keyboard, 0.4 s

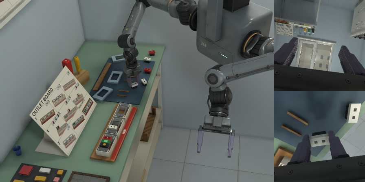R -110 1324 1754, 1 100 1, 86 -1 50, 42. L 204 983 879, -22 50 -84, 97 0 -26, 94. Base. Camera 1403, -4 62 78, 100 7 0

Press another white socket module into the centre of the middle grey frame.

R> a2 r16 s8 x10
